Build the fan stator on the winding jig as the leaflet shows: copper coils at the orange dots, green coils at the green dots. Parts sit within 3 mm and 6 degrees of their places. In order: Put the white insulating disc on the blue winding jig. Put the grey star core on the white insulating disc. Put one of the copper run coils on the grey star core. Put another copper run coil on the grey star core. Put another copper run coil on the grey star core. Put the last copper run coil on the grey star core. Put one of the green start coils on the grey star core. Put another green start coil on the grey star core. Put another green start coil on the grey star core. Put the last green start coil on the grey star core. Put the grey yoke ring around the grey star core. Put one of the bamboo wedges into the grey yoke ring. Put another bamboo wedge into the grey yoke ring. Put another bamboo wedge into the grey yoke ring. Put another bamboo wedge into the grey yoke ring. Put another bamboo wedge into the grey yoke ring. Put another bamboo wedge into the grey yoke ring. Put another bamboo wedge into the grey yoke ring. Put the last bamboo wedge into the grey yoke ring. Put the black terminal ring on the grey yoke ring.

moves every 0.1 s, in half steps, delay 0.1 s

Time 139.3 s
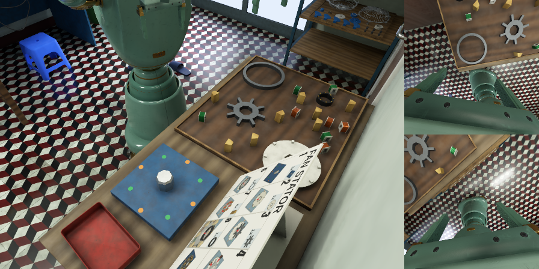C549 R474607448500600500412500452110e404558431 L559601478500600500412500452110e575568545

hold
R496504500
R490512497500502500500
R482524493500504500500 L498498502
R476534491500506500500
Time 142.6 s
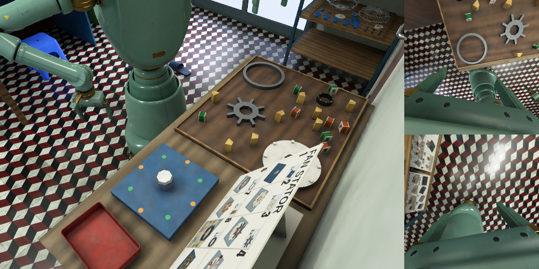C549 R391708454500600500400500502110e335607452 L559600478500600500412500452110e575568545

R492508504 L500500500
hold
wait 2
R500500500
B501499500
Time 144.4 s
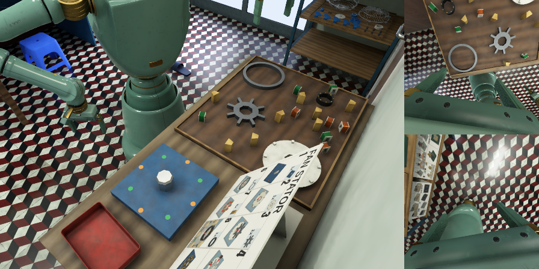C549 R389709433500600500400500502110e334607431 L558600457500600500412500452110e574568524

B527483501
B527483500
B528482500
B529481500
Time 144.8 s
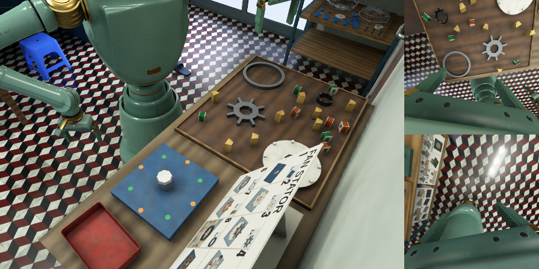C549 R389709421500600500400500502110e333607421 L557600445500600500412500452110e573568514

B530481500
B531481500
B530481500
B530482500
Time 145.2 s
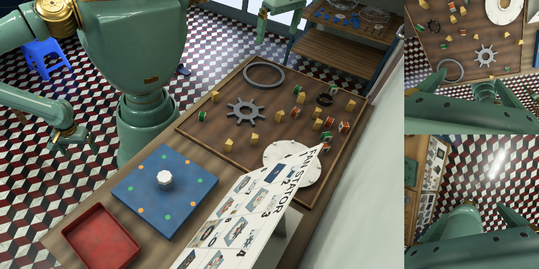C549 R388709404500600500400500502110e332607402 L556601428500600500412500452110e572568495

B530482500
B529482500
B528482501
B528483501
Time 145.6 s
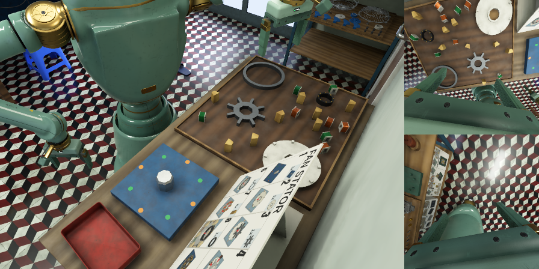C549 R387710390500600500400500502110e332607387 L555601414500600500412500452110e571568481

B527483500
B525484500
B524485500
B522486500
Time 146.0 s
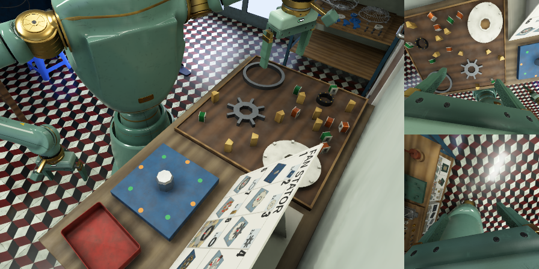C549 R386710378500600500400500502110e331607377 L555601403500600500412500452110e570568471

B520487500
B519488500
B517490500
B515491500
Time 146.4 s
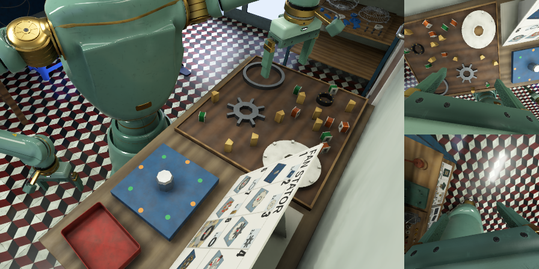C549 R386709368500600500400500502110e330607367 L554600393500600500412500452110e570568461

B513492500
B510493500
B507495500
B505497500
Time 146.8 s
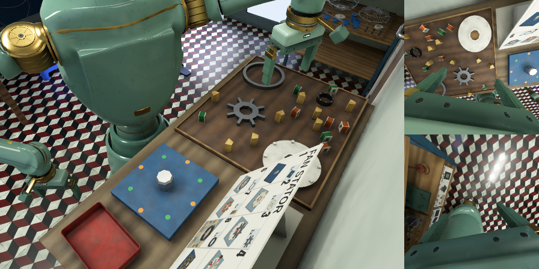C549 R385710362500600500400500502110e330607360 L554601387500600500412500452110e569568454

R500498502 B503498500
hold
hold
hold
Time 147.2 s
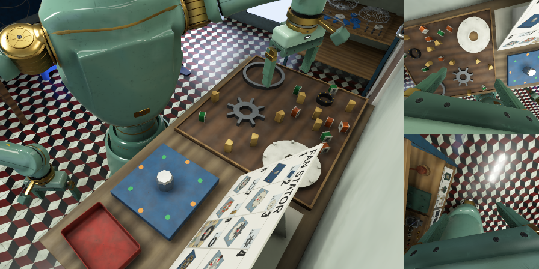C549 R385709361500600500400500502110e330607359 L554600386500600500412500452110e569568452

hold
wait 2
L502506498
L504516496500500500495
L509528488
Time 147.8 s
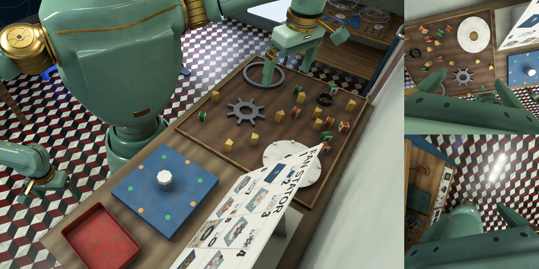C549 R385709361500600500400500502110e330607359 L554602385500600500412500452106e569569452

L511538483500500500495
L513550475500498500500
L516560471500498500494
L520570465
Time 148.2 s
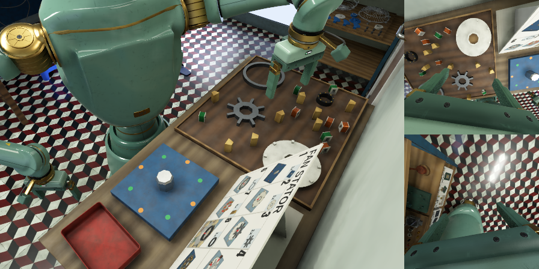C549 R385709361500600500400500502110e330607359 L556609382500600500413500451100e570573450

L522578461498498500494
L526584461
L526580463498498498495
L524574469
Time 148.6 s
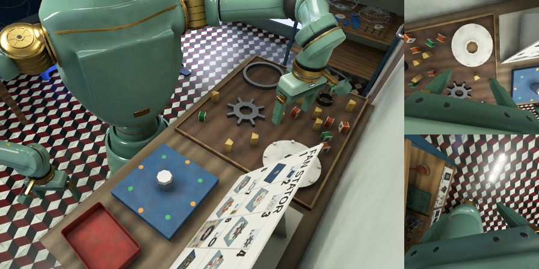C549 R385709361500600500400500502110e330607359 L562628373500600500413500450083e571585443

L519564475498500500496
L517556479498500500500
L515548481
L511538487
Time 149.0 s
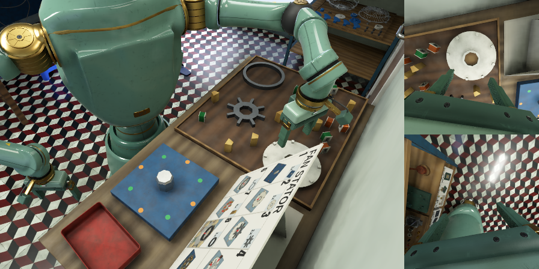C549 R385709361500600500400500502110e330607359 L565640368500600500413500450079e571590440

L509530490498498500497
L506522492
L506514494
hold
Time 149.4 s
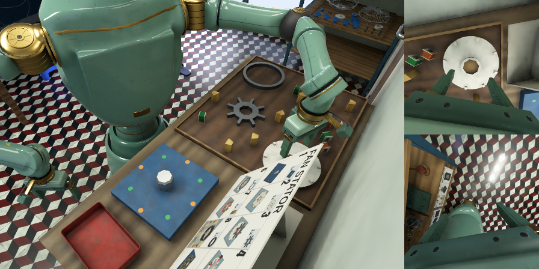C549 R385709361500600500400500502110e330607359 L567647365500600500414499449076e571594438

L502502500
hold
hold
hold
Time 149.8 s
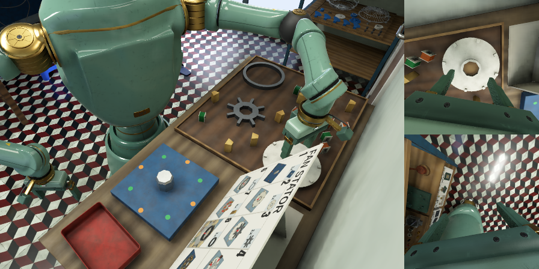C549 R385709361500600500400500502110e330607359 L568648365500600499414499449076e570595437

hold
hold
L498496502
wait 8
L500500500
L500504500
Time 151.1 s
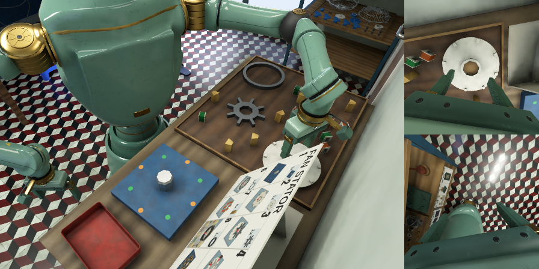C549 R385709361500600500400500502110e330607359 L568648365500600499414499449076e570595438

L502508500
L502510502
L500510502
L500510502
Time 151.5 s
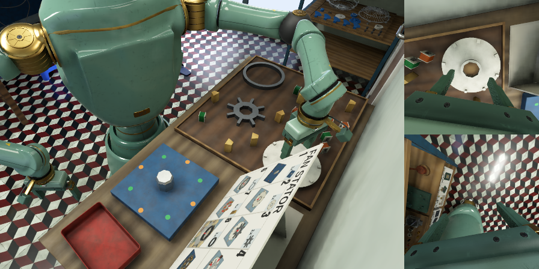C549 R385709361500600500400500502110e330607359 L568650365500600499414499449076e570596438

L500510502
L500510500
L500510500
L500510500
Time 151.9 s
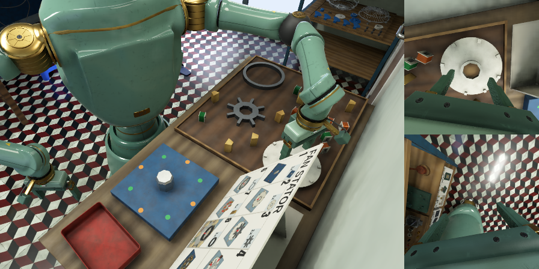C549 R385709361500600500400500502110e330607359 L568652365500600499414499449076e570597438

L500510502
L500510502
L500510502500502500500
L502510500
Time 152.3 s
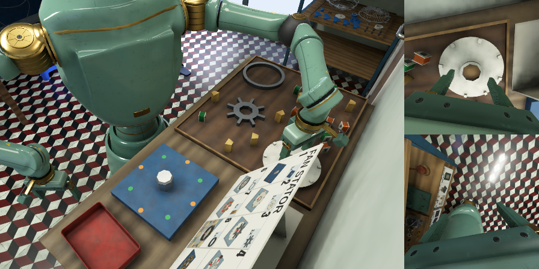C549 R385709361500600500400500502110e330607359 L568655365500600499414499450076e570598438

L502510500
L500510500
L500510500
L500512500
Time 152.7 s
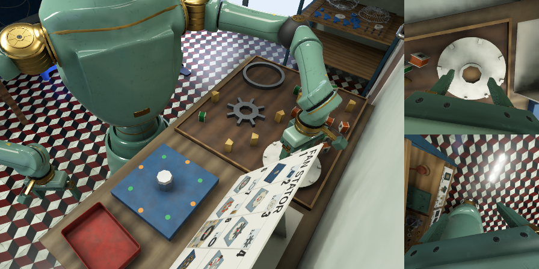C549 R385709361500600500400500502110e330607359 L568657365500600499413499450076e570600437

L500512500
L500510502
L500508502
L500506502
